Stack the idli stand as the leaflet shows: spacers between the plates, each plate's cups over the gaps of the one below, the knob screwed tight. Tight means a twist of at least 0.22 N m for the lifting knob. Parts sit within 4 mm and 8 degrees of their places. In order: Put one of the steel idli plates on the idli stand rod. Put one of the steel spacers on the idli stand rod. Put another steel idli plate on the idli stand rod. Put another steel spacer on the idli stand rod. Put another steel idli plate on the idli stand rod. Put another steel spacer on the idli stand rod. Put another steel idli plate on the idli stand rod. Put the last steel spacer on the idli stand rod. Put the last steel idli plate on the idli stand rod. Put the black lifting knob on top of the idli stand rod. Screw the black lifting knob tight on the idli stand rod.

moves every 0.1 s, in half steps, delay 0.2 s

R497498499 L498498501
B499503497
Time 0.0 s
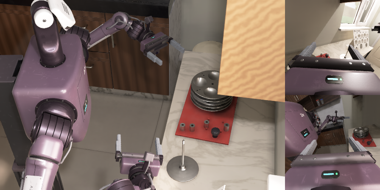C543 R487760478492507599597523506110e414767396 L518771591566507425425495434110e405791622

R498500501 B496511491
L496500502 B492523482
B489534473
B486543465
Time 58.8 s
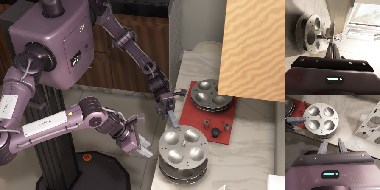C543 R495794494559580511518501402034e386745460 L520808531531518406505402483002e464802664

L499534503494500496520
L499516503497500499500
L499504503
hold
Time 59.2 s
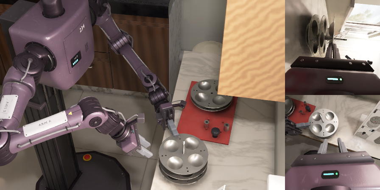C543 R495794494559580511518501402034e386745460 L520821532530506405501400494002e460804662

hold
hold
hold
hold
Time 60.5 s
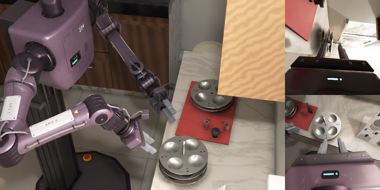C543 R498795498559580512519501402034e391747460 L518822558548508413504400494038e446797681

R569512586 L519512616501462502500e439472526
R567512587499496498500 L520516615503466501500e445476519
R564510586499496498500 L524520614503468501500e454478515
R562514585 L524522614503468501500e463480511
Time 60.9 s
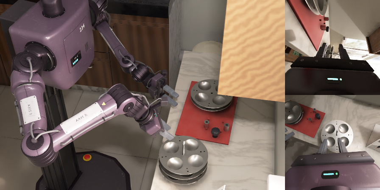C543 R515798518558580514522501402034e414752464 L523823586573511432509401493042e432789690

R561516583499498498500 L523522612503470501504
R563522582499496498500 L528520601501474502500
R565528581 L532516586501476502500
R564536579502498499500 L532510550500484500500
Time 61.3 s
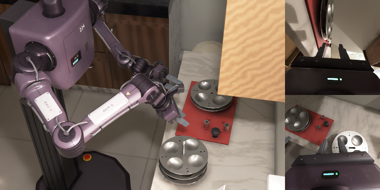C543 R528801535558580514524500403034e434756474 L528828607584513448511401493042e424784694

R561542576502498499500 L528504510
R560548575499498498500 L517500495502498499500
R558552571499498498500
R546562559501498497500
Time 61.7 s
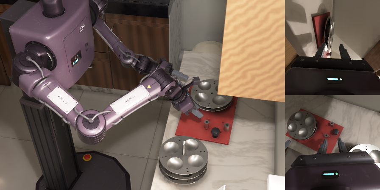C543 R545810555557580516526501403034e449759489 L536830619590514458512401494046e423785693

R533570542 L496496500500500500503
R517562519
R504546500 L497498497
R497524493
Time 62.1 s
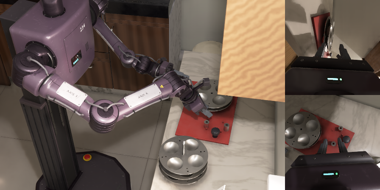C543 R555825567557580516527500404034e457762504 L536830619590514458513401494046e423785692

R496506495 L497498499500500500494
hold
hold
L497498499
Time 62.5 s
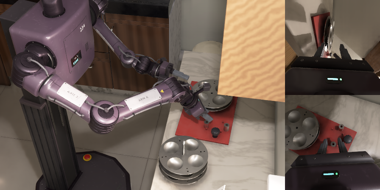C543 R555829567558580517527500404034e457765506 L536830618590514458513401494049e423785692

hold
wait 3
R497498497 L497498497
R496498495 L496498495
hold
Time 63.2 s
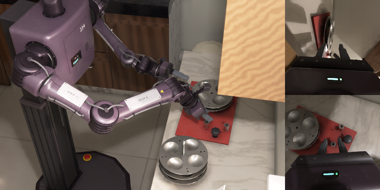C543 R555829567558580517527500404034e457765506 L536830618590514458513401494043e423785692

hold
hold
R498512501
R498526501
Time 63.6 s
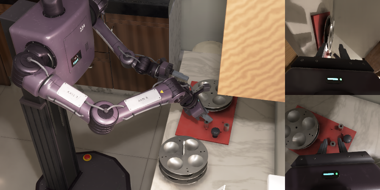C543 R555829566558580517527500404034e456765505 L536830618590514458513401494043e423785692

R496536500
R497538499500500500473
R497528499
R497516499
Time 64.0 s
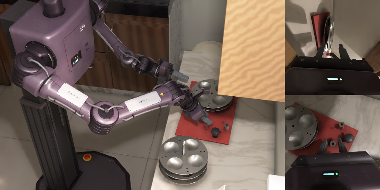C543 R555835566558580516527500404034e456767506 L536830618590514458513401494043e423785692

R497506499
hold
hold
R497500499500500500490
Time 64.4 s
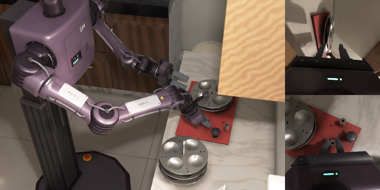C543 R555839566558580517527501404020e456768508 L536830618590514458513401494043e423785692

R497500499500500500490
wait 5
R497478499
R497456497
R495430493499502498500 L497498499
R489414489499504498500
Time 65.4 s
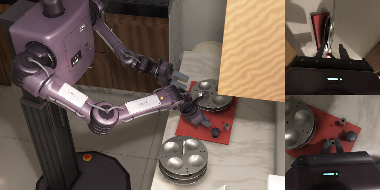C543 R555838566558580517527500404019e456768507 L536830618590514458513401494043e423785692

R486400482502508499500
R486398478502510499500
R487400469499510498500
R485404459499512498500
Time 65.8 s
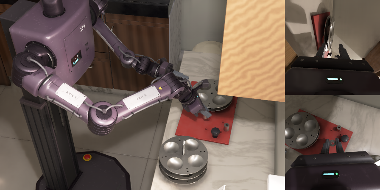C543 R553820564559579515524500403019e456762502 L536830618590514458513401494043e423785692

R475416446501512497500
R463432429499512498500
R453454415500514500500
R451472410502514499500
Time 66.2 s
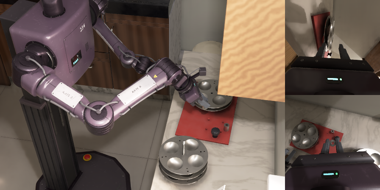C543 R550800555562578510516500401019e454755495 L536830618590514458513401494043e423785692

R450484408501512497500
R451490405499510498500
R451492405500510500500
R454494407502512499500
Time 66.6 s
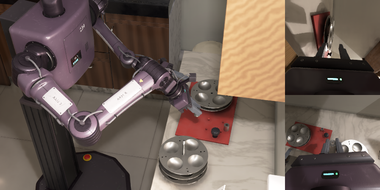C543 R541793539563577505507501400019e444754482 L536830618590514458513401494043e423785692

R460504421501510497500
R467516442499506498500
R482522468
R493522490500502500500
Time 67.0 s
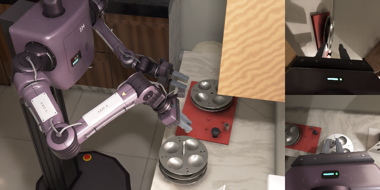C543 R531792518564576500499501400019e429754471 L536830618590514458513401494043e423785692

R500514500
hold
hold
hold
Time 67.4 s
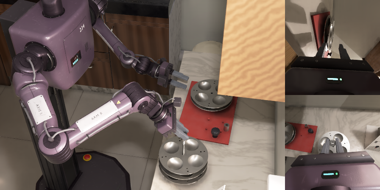C543 R528796512565576498496501400019e425756469 L536830618590514458513401494043e424785692

R496500500
R496502502
R496506502
R496506502
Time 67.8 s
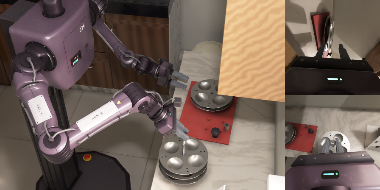C543 R528797513565576498496501400019e425756469 L536830618590514458513401494043e424785692

R496504502
hold
hold
hold
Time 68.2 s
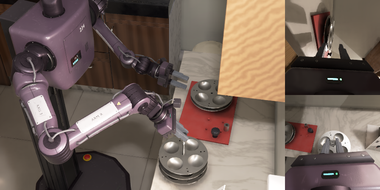C543 R528798513565576498496501400019e424757469 L536830618590514458513401494043e424785692

R496500500 L500500500
R496504502 L502500499
R496508502 L506500498
R498510501 L508502499
R498510501 L508502499
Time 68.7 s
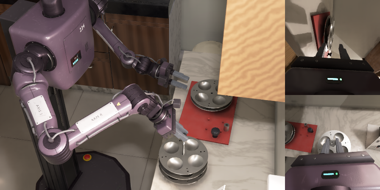C543 R528799513565576498496501400019e424757469 L536831618590514458513401494043e424786692

R496510502 L506500498
R496508500 L506500498
R494508500 L506500498
R494508502 L506498498
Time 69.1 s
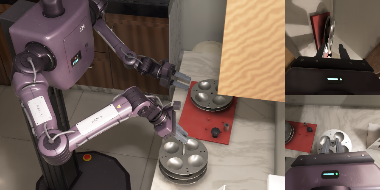C543 R528802513565576498496501400019e424758469 L538831617590514458513401494043e425787691

R494510502
R496510502
R496510502
R496508502
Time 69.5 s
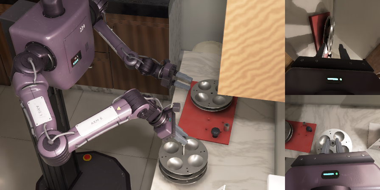C543 R528803513565576498496501400019e423759469 L540831617590514458513401494043e426788691

hold
hold
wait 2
R498514501500500506500 L503496497
R498530501501500513500 L510496493
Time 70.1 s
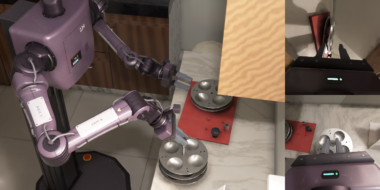C543 R528805513565576498496501400019e423759469 L539831617590514458513401494043e426787691

R498544501 L519498490
R497550499 L523500488500500500464
R497542499500500500500 L519500490
R496528500 L514498492
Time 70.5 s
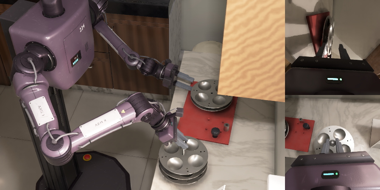C543 R528809513561579498496501400019e425761471 L541831616590514458513401494043e428789690

R496512502 L507498495
hold
hold
R497498499500500500516 L498498501500500500495
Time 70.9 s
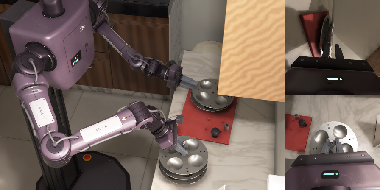C543 R528818513560580498496501400019e423763471 L546831614590514458513401494017e430791688

hold
L498498501
hold
hold
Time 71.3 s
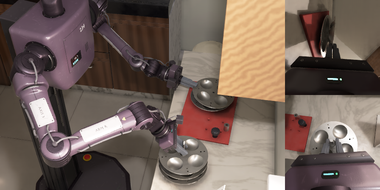C543 R528818513560580498496501400019e423763471 L546831614590514458513401494002e430791688

hold
hold
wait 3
R499498503
hold
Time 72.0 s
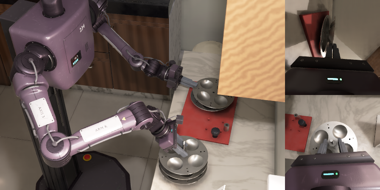C543 R528818513560580498496501400035e423763471 L546831614590514458513401494002e431791688

hold
hold
R483482501 L496480500
R468464501500498500500 L493460494
R448446489500496500500 L486442473499504498500
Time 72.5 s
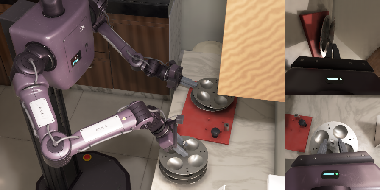C543 R528818513560580498496501400035e424763471 L546831614590514458513401494002e431791688

R430440473500492500500 L477430451499508498500
R423442457500486500500 L474422437500510500500
R422450444501482502503 L471420432500512500500
R423454437501480502500 L472422427500512500500
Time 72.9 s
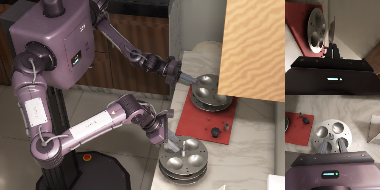C543 R518808511560580500499500400035e415759466 L544820608588515456513401493002e430789690

R427458440499482503500 L471428426502512499500
R440466451499484503500 L470434424499510498500
R458476468501488502496 L467442421500510500500
R478486483 L465452417500512500500
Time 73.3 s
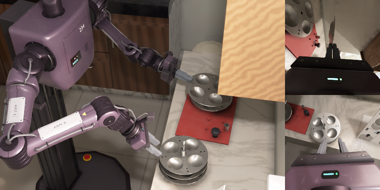C543 R501798498559580508513500401038e394749460 L537804592584517449514401491002e434790690

R491494495500498500500 L463462412500512500500
R498498501500500500506 L463472407500512500500
L462480405500512500500
L460488404501512502500
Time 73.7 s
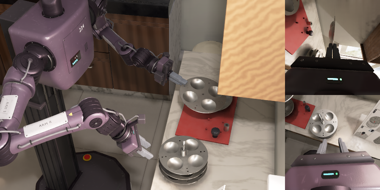C543 R495794493558581511518501402038e386745460 L530793574580518442514402489002e438798679

L460492406501510502500
L460496406500510500500
L460496406498512501500
L460498406498512501500
